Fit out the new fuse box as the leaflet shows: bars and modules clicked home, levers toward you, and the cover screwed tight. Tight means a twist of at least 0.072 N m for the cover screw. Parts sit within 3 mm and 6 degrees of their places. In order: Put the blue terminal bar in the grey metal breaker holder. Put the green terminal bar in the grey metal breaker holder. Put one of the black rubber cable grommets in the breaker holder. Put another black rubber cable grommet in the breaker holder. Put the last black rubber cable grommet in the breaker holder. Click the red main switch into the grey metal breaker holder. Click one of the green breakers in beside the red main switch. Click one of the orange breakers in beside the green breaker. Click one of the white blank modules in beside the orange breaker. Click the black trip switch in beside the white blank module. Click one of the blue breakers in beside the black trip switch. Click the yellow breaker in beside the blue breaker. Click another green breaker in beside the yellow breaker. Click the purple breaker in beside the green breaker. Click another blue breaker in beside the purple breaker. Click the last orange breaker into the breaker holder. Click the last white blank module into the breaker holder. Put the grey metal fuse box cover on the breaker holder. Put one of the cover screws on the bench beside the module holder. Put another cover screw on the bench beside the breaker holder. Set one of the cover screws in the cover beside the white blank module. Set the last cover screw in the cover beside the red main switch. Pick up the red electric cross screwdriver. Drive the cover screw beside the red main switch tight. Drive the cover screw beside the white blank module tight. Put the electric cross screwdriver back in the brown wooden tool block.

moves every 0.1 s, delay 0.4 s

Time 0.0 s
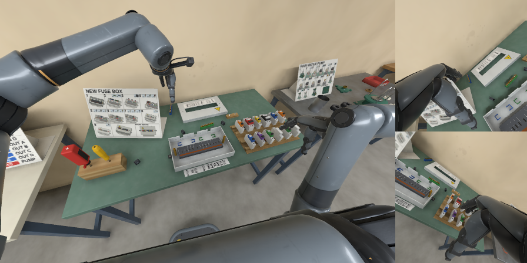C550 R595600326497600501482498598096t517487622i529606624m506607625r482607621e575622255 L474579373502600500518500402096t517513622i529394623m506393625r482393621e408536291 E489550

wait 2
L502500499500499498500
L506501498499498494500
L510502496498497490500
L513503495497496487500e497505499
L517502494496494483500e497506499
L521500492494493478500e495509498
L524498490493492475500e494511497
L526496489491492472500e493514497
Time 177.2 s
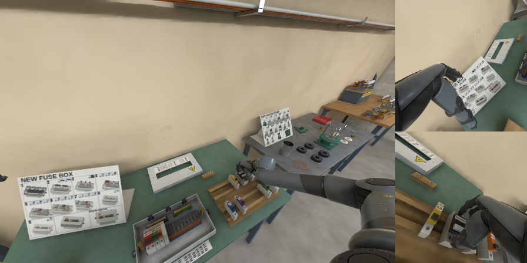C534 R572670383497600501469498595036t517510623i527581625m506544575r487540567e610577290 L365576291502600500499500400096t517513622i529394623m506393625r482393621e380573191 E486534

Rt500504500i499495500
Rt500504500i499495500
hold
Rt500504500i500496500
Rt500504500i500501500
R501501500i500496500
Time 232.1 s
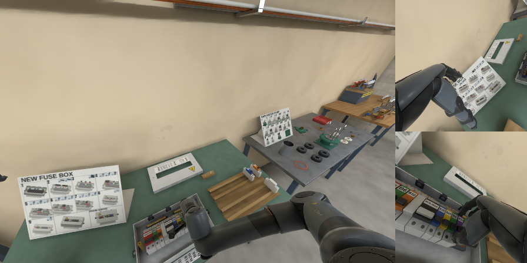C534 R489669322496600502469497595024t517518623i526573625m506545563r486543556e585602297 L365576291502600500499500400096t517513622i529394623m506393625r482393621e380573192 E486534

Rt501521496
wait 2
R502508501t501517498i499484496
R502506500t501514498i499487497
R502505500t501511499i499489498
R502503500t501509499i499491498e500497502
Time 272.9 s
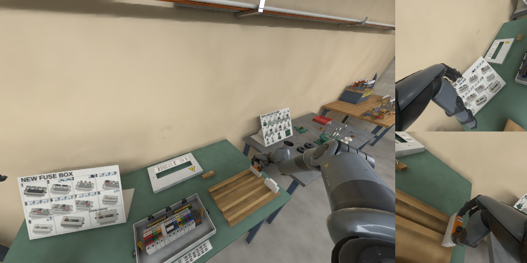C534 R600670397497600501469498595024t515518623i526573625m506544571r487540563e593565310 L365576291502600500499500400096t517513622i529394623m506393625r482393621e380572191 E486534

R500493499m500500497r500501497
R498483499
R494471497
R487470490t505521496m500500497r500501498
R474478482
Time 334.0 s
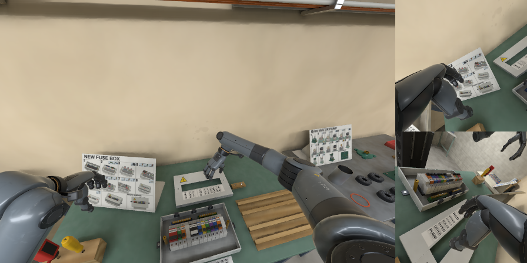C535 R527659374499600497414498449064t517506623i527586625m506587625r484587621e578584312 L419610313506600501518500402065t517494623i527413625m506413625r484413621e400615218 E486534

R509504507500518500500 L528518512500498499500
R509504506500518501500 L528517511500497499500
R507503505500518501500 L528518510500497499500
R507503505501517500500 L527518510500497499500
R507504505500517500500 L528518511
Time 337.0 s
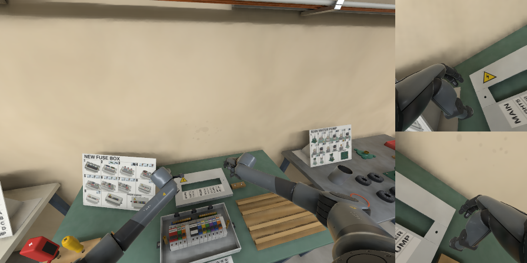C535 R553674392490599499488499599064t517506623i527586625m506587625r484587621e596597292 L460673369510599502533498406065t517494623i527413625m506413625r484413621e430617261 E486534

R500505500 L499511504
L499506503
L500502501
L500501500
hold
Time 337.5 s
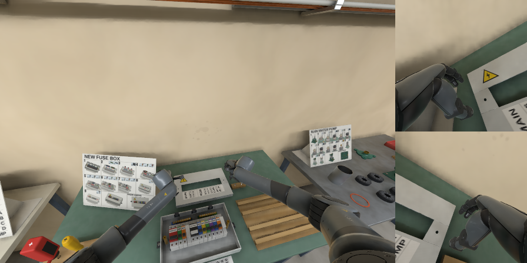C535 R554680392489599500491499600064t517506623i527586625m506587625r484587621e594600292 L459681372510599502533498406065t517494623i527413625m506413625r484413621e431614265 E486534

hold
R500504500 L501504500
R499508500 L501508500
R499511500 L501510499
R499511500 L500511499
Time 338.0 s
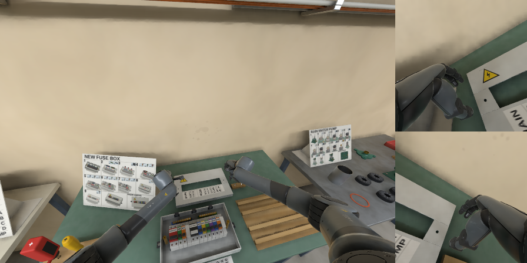C535 R554680392489599500491499600064t517506623i527586625m506587625r484587621e593600292 L459682373510599502533499406065t517494623i527413625m506413625r484413621e431614265 E486534

R499512499 L500513499
R499511500 L501512500
R499508500 L502508500
R497505500 L502505500
R497502499 L503503500
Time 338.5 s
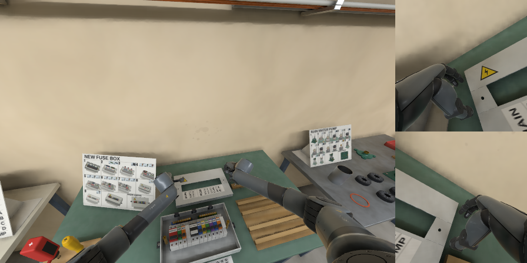C535 R553685392489599500491500600064t517506623i527586625m506587625r484587621e590603293 L460687372510599502533499406065t517494623i527413625m506413625r484413621e434614266 E486534

R497500499 L503501500
R497500499 L503499501
R497500499 L502499501
R497500499 L503500501
R496500499
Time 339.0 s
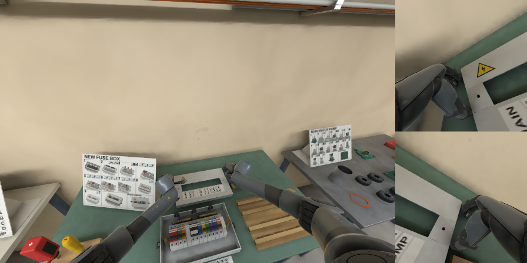C535 R552688392489599500491499600064t517506623i527586625m506587625r484587621e588604293 L461690372510599502533499406065t517494623i527413625m506413625r484413621e436614267 E486534

L502499500t501499501
hold
hold
Rt502500500 Lt502499500
hold
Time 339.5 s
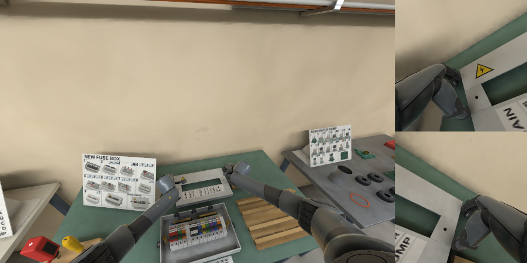C535 R551688392490599500492499600063t516507623i527587625m506587625r484587621e588605293 L462690373510599502533499406065t516494624i527413625m506413625r484413621e437614267 E486534

hold
R497497499 L502497501t503500500
R497494499i500501501 L502494500
R497491500t502499501 L502490500
R498489500 L502489500
R498490499t503499501 L502489500
R498492499t502501500i500502500 L502491500t503500500
R498496499t501511500i500497500m500497500 L502495500
Rt501523497i499490499m500493499
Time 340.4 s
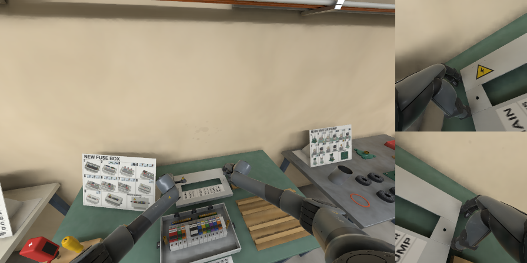C535 R551686391490599500492500600064t516506624i527588625m506587625r484587621e590604292 L462687372510600502533499406064t516493624i527413625m506413625r484413621e436614266 E486534

Rt502532495i499483499m500491499
Rt499490499i500501499m500503500
Ri501507500
Rt499477502i501511500
Ri501508499
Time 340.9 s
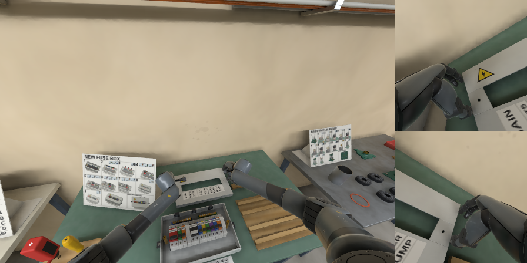C535 R551683391490599500492499600045t518521623i527583625m506582624r484587621e591603292 L462685373510599502533499406064t517493623i527413625m506413625r484413621e435614266 E486534

hold
R500496500t501495500i501506499m500503500r500503500 L501496501t502506500i501495500m500496500r500495500
R500489500t501489499i501512499m500509500r499508500 L500489501t502513500i501487500m500490500r499490500
R501485500499502500500t501484499i501511500m500514500r499513500 L500484500500498499500t499516499i502482499m500485500r499485500
R500487500498506502500t500484498i501511500m500517500r499516499 L502486498499493498500t498514498i501486498m500484500r499486500
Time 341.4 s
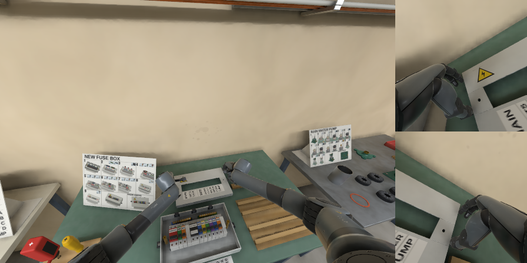C535 R551683391490599500492499600064t516507624i527588624m506587624r484587621e591603292 L462685373510599502533499406064t517493623i527413625m506413625r484413621e435614266 E486534

R498490499497510503500 L506489498499489496500r499490500
R496495498496514504500i500503500r499507500 L509492499498486495500
R495497498496516505500 L510495499498484494500
R495498497496516505500e496504500 L511495499498483494500e512499504
R496497497495516504500 L510496498498483494500
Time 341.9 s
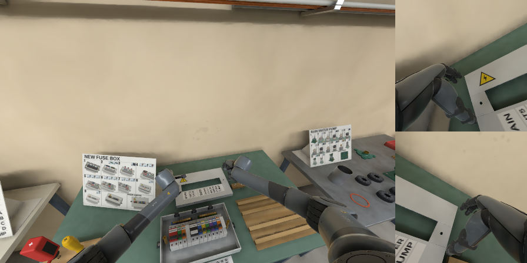C534 R551678391487599498497501600096t517490622i529605624m506603625r482603621e593602292 L463679373512599502539497408096t518511622i529395624m506395625r482396621e435614266 E486534

R495497497495517505500 L511495498498484494500
R494497497495517505500 L510496498497484494500
R496498497496516504500 L507497499497484494500
R496498498496515504500 L504498499498483493500
R497498498495516505500 L502499499498483493500e503496505
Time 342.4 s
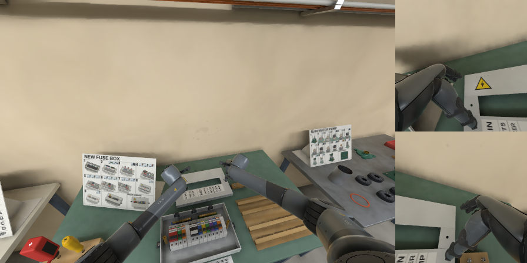C535 R548676390478597495526510596096t517487622i529605624m506607624r482607621e590604291 L468676372523597504564489424096t517513622i529397625m506393625r482393621e442614267 E486534

R497498498495516505500 L500499499498484494500e500494507
R497498498495516505500 L500499500498484495500e501494506
R496498498495517505500 L501500499498484494500e502495506
R496498497495517505500 L502499499498484494500e500494506
R497498497496516504500 L501499499498484494500e499493507
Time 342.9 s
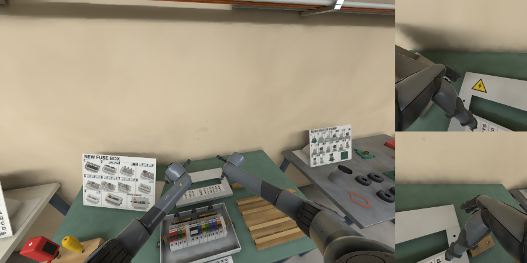C535 R545675388468594496552522582096t517487622i529605624m506607624r482607621e586607291 L471675372533594509582477448096t517513622i529397625m506393625r482393621e445612270 E486534

R497498497496515504500 L500499499498484494500e499494507
R497498498495516504500 L500500499497483493500e499494506
R497498498495516505500 L501500499498483493500e501495506
R497499498495516505500 L501500499498484494500e502495504
R497499497495516505500 L501500498498484494500e501495505
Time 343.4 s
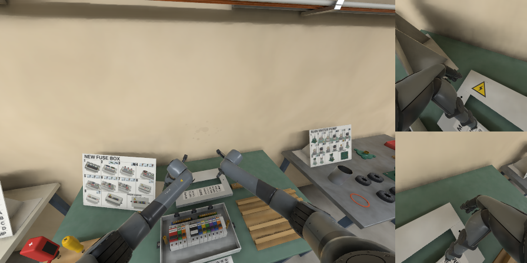C535 R543674387458591499572534561096t517487622i529605624m506607624r482607621e582609292 L472674371539590517591465475096t517513622i529397625m506393625r482393621e446609273 E486534

R496500497496515504500 L502500499498485494500e500495505
R498504498497511503500 L501503499498488495500e501496505
R498509499498507502500 L500508499499493497500e501496504
R499512500 L500513500500497499500e502496504
R500514500 L500514501e504497504
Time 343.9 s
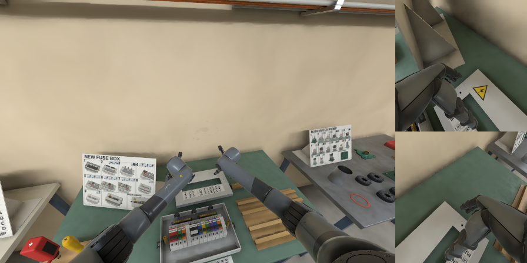C535 R541673386451587505583545533096t517487622i529605624m506607624r482607621e578611293 L473675371543586526589454505096t517513622i529397625m506393625r482393621e446607276 E486534

R500514499 L500514500e504498503
R500510500 L500510499e503498502
R500505500 L500505499e502498501
Le501499501
hold
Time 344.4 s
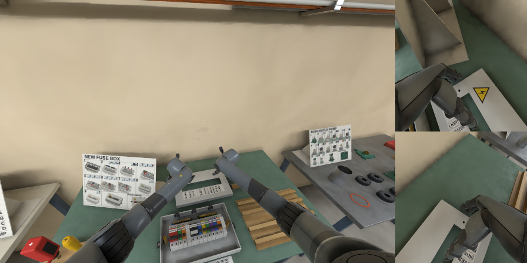C535 R540679385449586507584548525096t517487622i529605624m506607624r482607621e575612293 L473680371544585529586451514096t517513622i529397624m506393625r482393621e448605277 E486534

hold
hold
hold
hold
hold
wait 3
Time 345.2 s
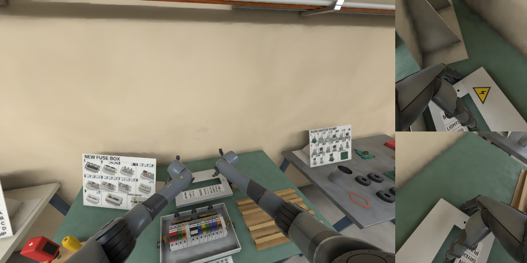C535 R540681385449586507584548525096t517487622i529605624m506607624r482607621e574612293 L473682371544585529586451514096t517513622i529396624m506393625r482393621e448604278 E486534

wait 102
R499500499 L501500500
R497500499 L503500501
R496500498 L504500501e501496504
R496499498 L504500501e499495505
R495500498 L504500501e501496505
R495500499 L505499502e503496504
R495500498 L505499501e503496504
R495500498 L505499501m500501500e502496503
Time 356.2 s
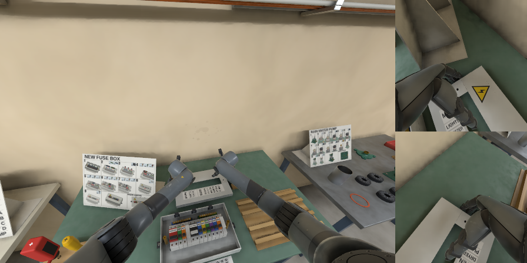C535 R539681385449586507584548525096t517487622i529605624m506607624r482607621e574612293 L474683371544585529586451514096t517513622i529395624m506393625r482393621e448603279 E486534

L504500501m500502500r500501500e502497502
Rr500499500 Le501499501
Rm500497501r500498500 Lm500503500r500502500
R497500499 Li500502501m500504501
Ri500498501m500496501 Lr500503501
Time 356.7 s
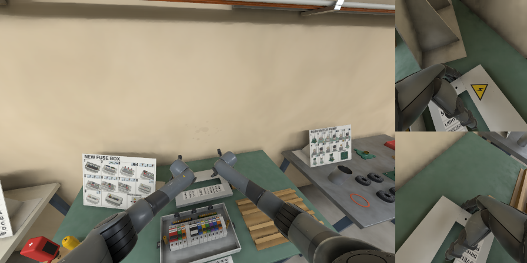C535 R538681384450586508585547525096t517487622i529607623m506609624r482608621e573612293 L475682372543585529586452514096t517513622i529393623m506391624r482392621e449601280 E486534

Ri500497501r500498500 Lm500505501
Rm500495501 Lm500505501
Rr500497500 Lr500503501
Ri500496501 Li500503501m500505501
Rm500494501 Lm500506501r500504501
Ri500496502r500498501
Lm500506502
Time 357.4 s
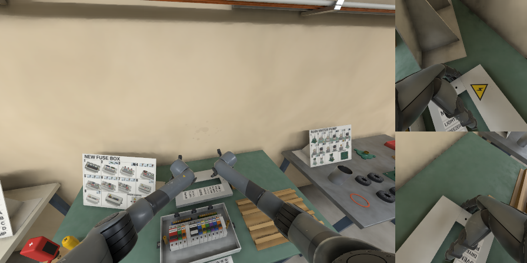C535 R538681384450586508585547525096t517487622i529608623m506609624r482608620e574612292 L475683372543585529586452514096t517513622i529393623m506391624r482392621e449601280 E486534

Ri500495502m500494502
Rr500498501 Li500503501
Lm500506501
Rm500493501r500498501
Rr500498501
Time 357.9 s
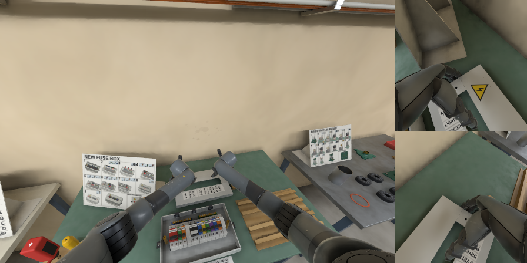C535 R538680384450586508585547525096t517487622i529607623m506608625r482607621e574612292 L475683372543586529586452514096t517513622i529394623m506392625r482393621e449601280 E486534

Lm500506501
Ri499495501 Lr500503501
hold
R495499499 L505498501
R494498499 Lm500506501
R494497499 L505496501e497498502
R494495499 L505495500m500507501e494497503
R495494499i499494502m500493501 L506494500i500503501e495498502
R495494499i499492502 L506493500r500504502
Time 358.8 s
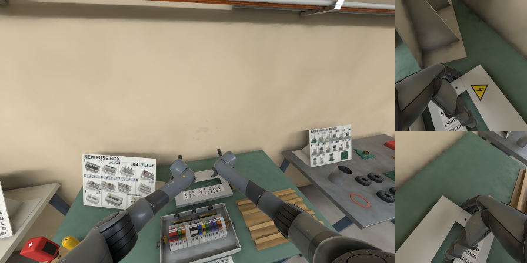C535 R538680384450586507585547525096t517487622i529606623m506608625r482607621e574612292 L475683372543586529587452514096t517513622i529394623m506392625r482393621e449601280 E486534

Ri499490503 L506494500
Ri499489503 Li500504501m500508501
Ri499488503m500493501
R495498499i499487503r500499500 Li500505501
Ri499486504 Li499506501r500505501
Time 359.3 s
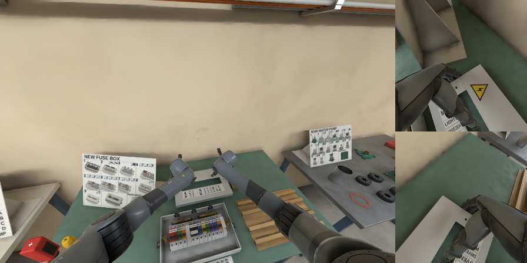C535 R538679384450586508585547525096t517487622i529606623m506607625r482607621e574612292 L475681372543586529587452514096t517513622i529393623m506392624r482392621e446600281 E486534

Li499507502m500509501
Li499509503
Rr500501500 Li499510503
Li499511503r500505500
Li499512503
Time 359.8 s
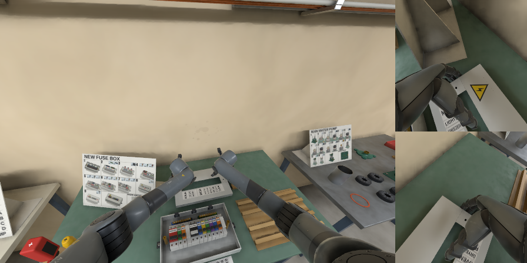C535 R538678384450586508585547524096t517487622i529604624m506606625r482606621e574612292 L475681372542586529587452514096t517513622i529394623m506392624r482393621e446600281 E486534

Rm500495500 Li499513503
Li499513503r500503501
hold
Lm500506501r500502501
Rm500496501
Lr500501501
Lm500505502
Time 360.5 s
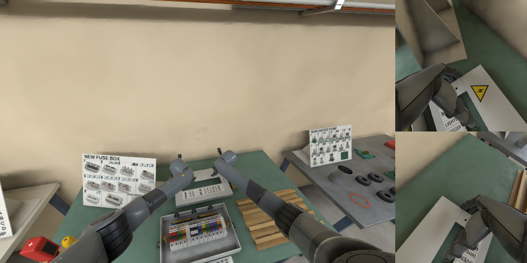C535 R538678384450587508585547524096t517487622i529605624m506607624r482607621e574612292 L475681372542586529587452515096t517513622i529397624m506394625r482394622e446600281 E486534

hold
Lm500504501r500501500
Rm500496501
Lr500501500
Lr500501500
Lr500499500
Lm500504500
hold
Lm500503500
hold
Rm500497501
hold
hold
hold
hold
hold
hold
hold
Lm500503501
hold
hold
hold
hold
Lm500503500
hold
hold
hold
Rm500497500
hold
hold
hold
Lm500502501
hold
hold
Rm500497501
hold
hold
Lm500503500
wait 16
Lr500501499
hold
hold
Lm500502501
Lr500500501
hold
hold
hold
Li499505502m500504500r500504500
Li501493497m500506499r500505500
Li501491496r501506500
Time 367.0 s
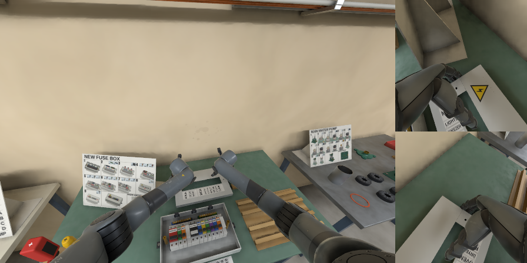C535 R538678384450587508585547524096t517487622i529605624m506607625r482607621e574612292 L475681372542586529586452515096t517513622i529396624m506393625r482393621e446600281 E486534

Lm500510500r501509501
Rm500498500 Li501493497m500514502r501513502
Lm500515502r502516503
Li500499500r501514503
Li499505502m500513502r501512503
Li499506503m500512503r501511503
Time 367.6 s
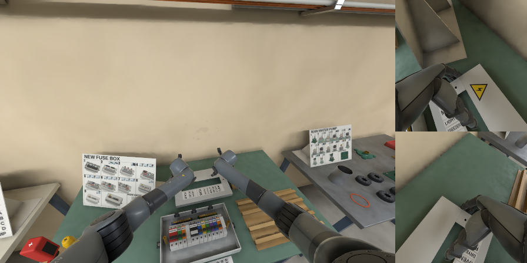C535 R538678384450586508585547524096t517487622i529604624m506607625r482607621e574612292 L475681372543586529587452514096t517513622i529390622m506392623r482393619e446600281 E486534

Lm500510503r501510504
Lm500509503r501509503
Lm500508501r501508502
Rm500496501 Lm500508500r501508501
Ri500501500m500495500r500496500 Lm500506499r500505500
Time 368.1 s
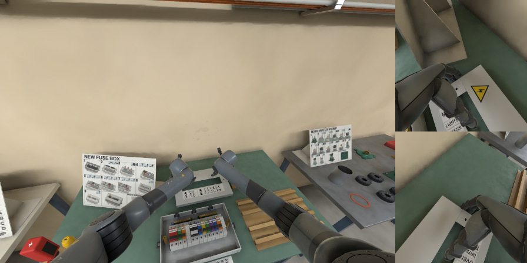C535 R538678384450587508585547524096t517487622i529605624m506608624r482607621e574612292 L475681372542586529587452514096t517513622i529391622m506396625r482398621e446600281 E486534

Ri500503499m500492500 Lm500505499r500502499
Ri500503499m500489501 Lm500505499r500502499
Ri500500499m500486501r501493501 Lm500507499
Ri500498501m500484502r501491501 Lm500510500r501507500
Rm500484502r501490501 Lm500512502r501510502
Rr501489502 Lm500513503r501513503
